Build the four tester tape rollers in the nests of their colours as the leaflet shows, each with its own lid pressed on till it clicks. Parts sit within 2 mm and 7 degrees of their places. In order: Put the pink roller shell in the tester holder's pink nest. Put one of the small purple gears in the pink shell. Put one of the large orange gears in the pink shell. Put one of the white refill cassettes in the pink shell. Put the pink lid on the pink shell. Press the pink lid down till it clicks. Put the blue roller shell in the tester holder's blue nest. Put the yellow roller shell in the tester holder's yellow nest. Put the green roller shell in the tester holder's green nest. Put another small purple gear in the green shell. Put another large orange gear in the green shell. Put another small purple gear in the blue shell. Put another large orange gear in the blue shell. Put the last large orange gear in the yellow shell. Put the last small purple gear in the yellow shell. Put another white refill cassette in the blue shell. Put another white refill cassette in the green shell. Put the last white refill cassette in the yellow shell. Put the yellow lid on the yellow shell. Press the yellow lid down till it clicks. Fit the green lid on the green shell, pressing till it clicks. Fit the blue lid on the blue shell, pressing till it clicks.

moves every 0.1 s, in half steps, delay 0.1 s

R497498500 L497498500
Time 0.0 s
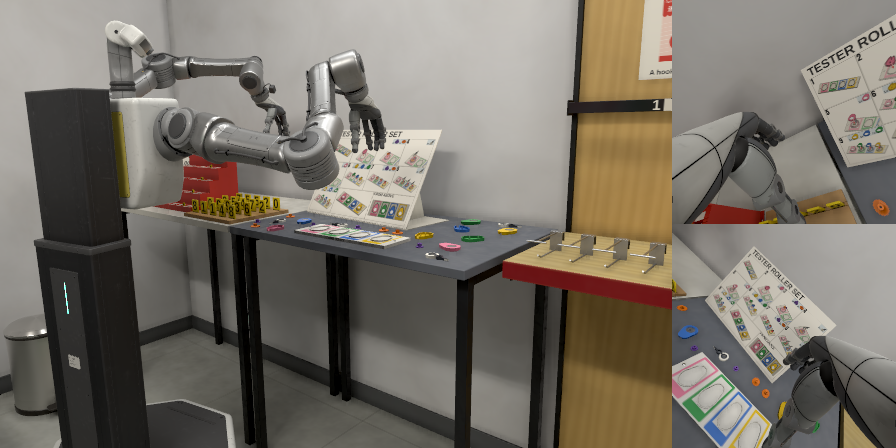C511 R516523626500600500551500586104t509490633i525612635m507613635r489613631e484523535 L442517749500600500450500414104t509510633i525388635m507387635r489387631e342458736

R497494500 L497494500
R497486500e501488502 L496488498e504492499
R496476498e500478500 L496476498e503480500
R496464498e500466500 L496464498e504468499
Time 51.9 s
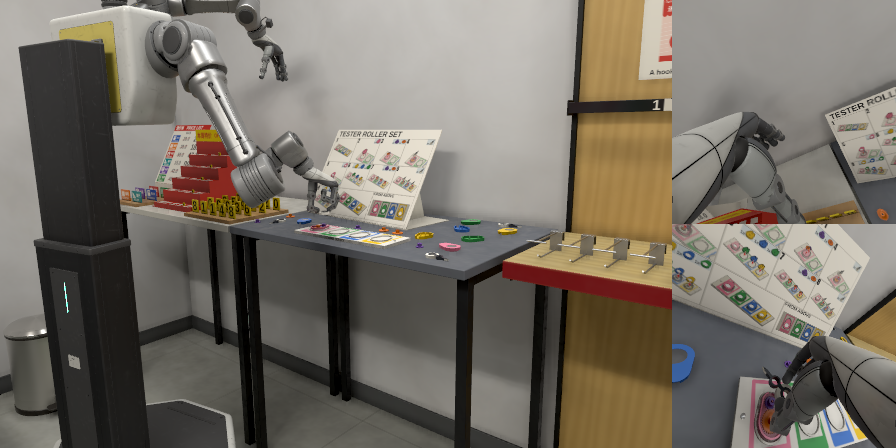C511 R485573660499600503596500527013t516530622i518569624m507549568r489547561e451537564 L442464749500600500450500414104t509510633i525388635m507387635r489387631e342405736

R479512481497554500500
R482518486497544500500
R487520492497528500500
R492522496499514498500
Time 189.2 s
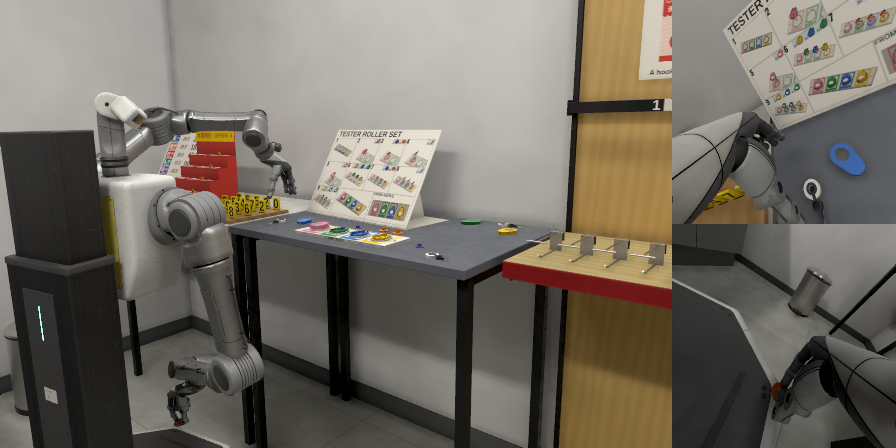C511 R368732633494599492424500565000t518540622i519562623m507548572r489545564e434650553 L449564707500600500450500414104t509510633i525388635m507387635r489387631e350505694

R500484500
R499486498
R499490498
hold
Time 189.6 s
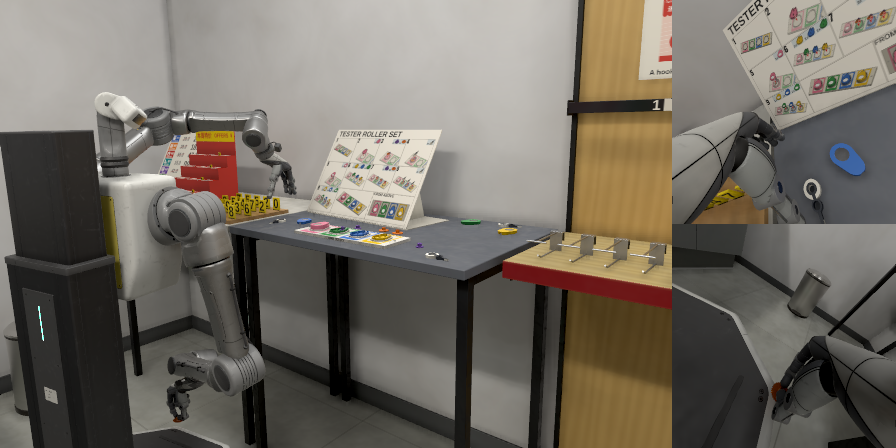C511 R368729633494599492424500565000t518540622i519562623m507548572r489545564e434650552 L449564707500600500450500414104t509510633i525388635m507387635r489387631e350505694

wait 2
R500498500 L499496498
R500492500e495496496 L499492498
R500486500e495488496 L499486498e501490502
R499478498e497480500 L499478498e501482502
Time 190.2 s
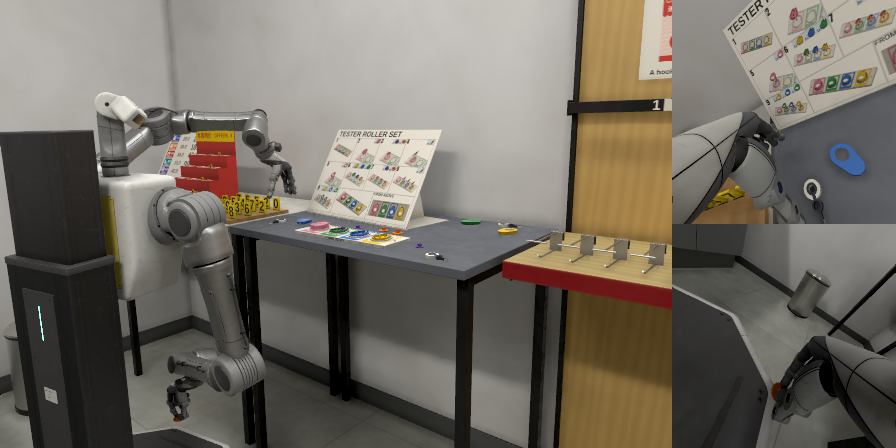C511 R368728633494599492424500565000t518540622i519562623m507548572r489545564e434650552 L449564707500600500450500414104t509510633i525388635m507387635r489387631e350504694

R499474498500502500500e501472502 L499472498e501476502
R499466498e501466502 L499466498e501470502
R500460500e501460502 L499458498e501464502
R500454500e501458502 L498452497e503460500
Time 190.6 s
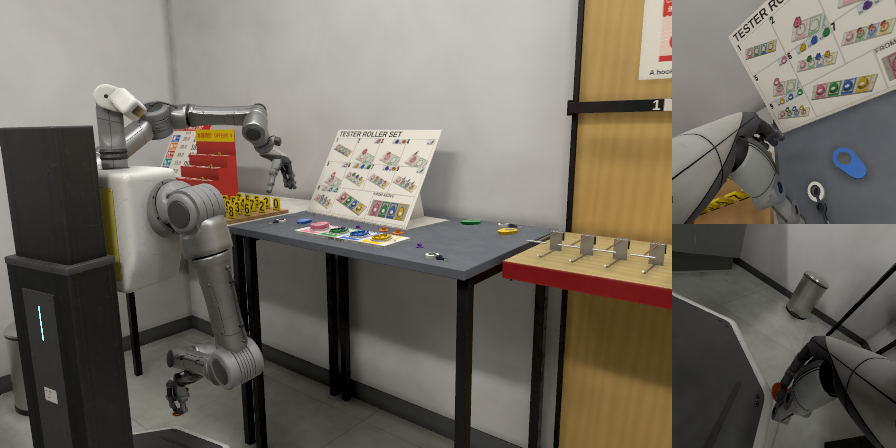C511 R368723633493599492424500565000t518540622i519562623m507548572r489545564e434645552 L449558707500600500450500414104t509510633i525388635m507387635r489387631e350499694

R499448498t499503499m500500501r500500501e503456500 L499446498e502456499
R499446498t499503499e503456500 L499444498e502456499
R500450500t499503499e501456502 L499450498e503458500
R500454500t499503499e501456502 L499454498e501460502
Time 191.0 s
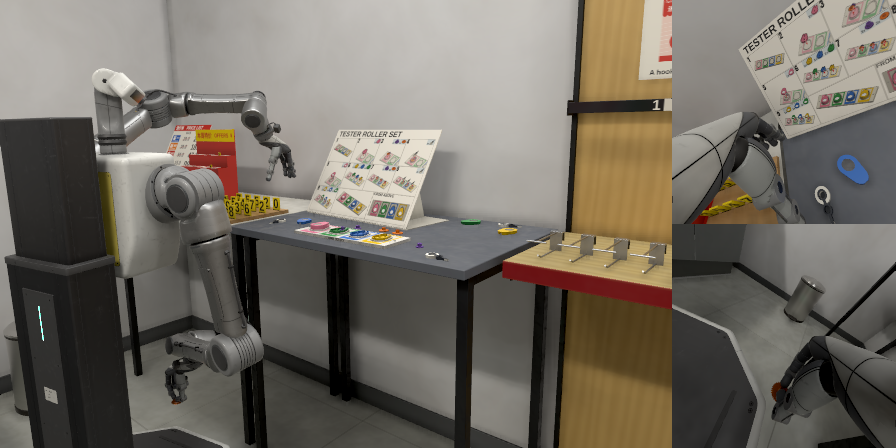C511 R368712633493599492424500565000t518540622i519562623m507547573r489544565e434636551 L449548707500600500450500414104t509510633i525388635m507387635r489387631e349490693

R500456500t499503499e500456503 L499456498e503458500
R499456498t499503499e500456503 L499454498e503458500
R499456498t499503499e500456503 L498456497e501460502
R499454498t499503499e502456503 L499454498e501460502
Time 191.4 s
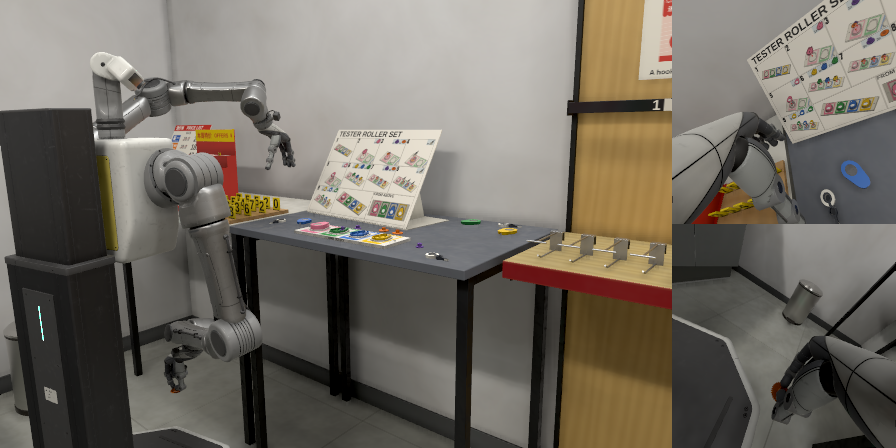C511 R368703633493599492424500565000t518540622i519562623m507547573r489545565e434627551 L449539707500600500450500414104t509510633i525388635m507387635r489387631e349481693

R500454500t499503499e502456503 L497452500e503458500
R500456500t499503499e501456504 L499454498e503458500
R500454500t499503499e500456503 L499454498e503458500
R499456498t499503499e500456503 L499456498e503460500
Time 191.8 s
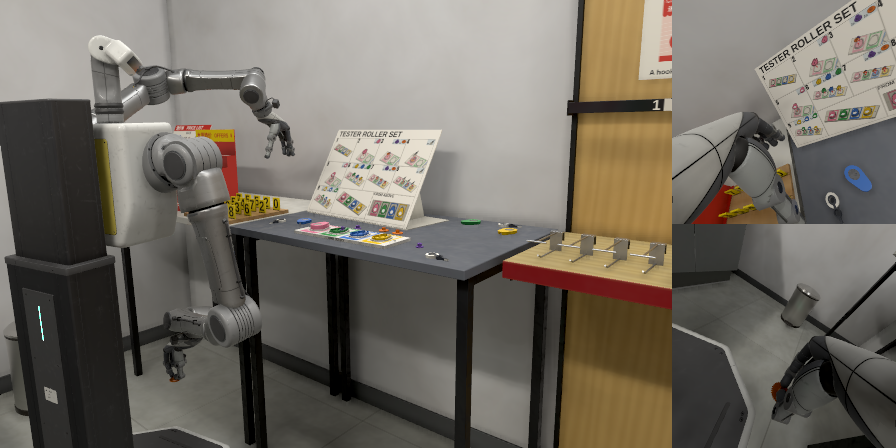C511 R368694633493599492424500565000t518541622i519562623m507547573r489545565e434618551 L449530707500600500450500414104t509510633i525388635m507387635r489387631e349471693

R499456498t499503499e500456503 L499456498e501460502
R499454498t499503499e502456503 L498454497e503460500
R500454500t499503499e502456503 L499454498e503460500
R500456500t499503499e501456504 L499454498e503460500
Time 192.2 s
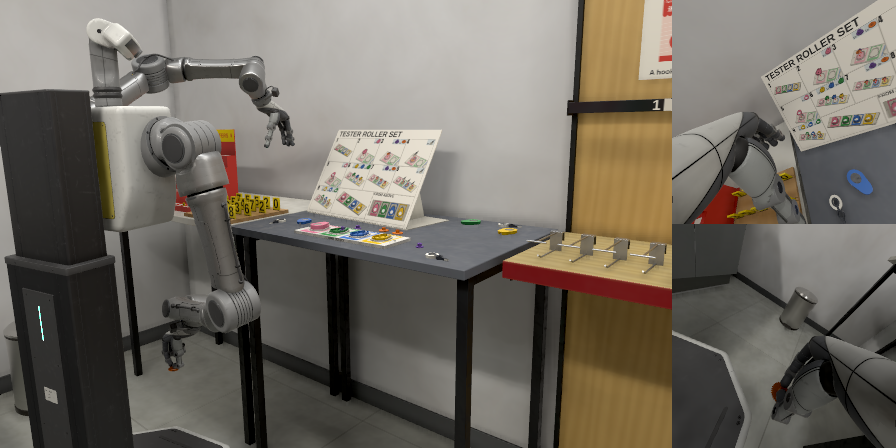C511 R368685633493599492424500565000t518541622i519562623m507547573r489545565e434609551 L449521707500600500450500414104t509510633i525388635m507387635r489387631e349462693

R499458498t499503499e500456503 L499456498e503460500
R499454498t499503499e500456503 L498454497e503458500
R499454498t499503499e500456503 L498454497e503460500
R500456500t499503498e501456504 L499454498e503460500
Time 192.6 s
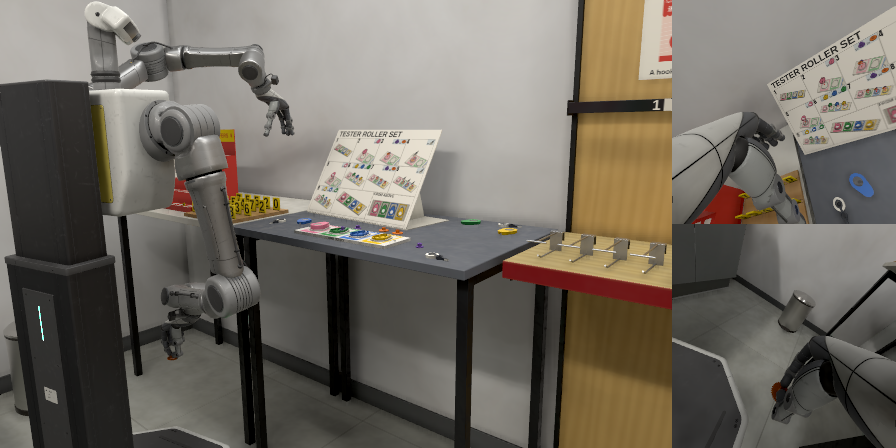C511 R368676633493599492424500565000t518541623i519562623m507547573r489545565e434600551 L449512707500600500450500414104t509510633i525388635m507387635r489387631e349453693

R500458500t499503498e501456504 L499458498e503462500
R500454500t499503499e502456503 L499454498e503460500
R499454498t499503499e501456502 L499454498e503460500
R499456498t499503499e501456502 L498452497e503460500
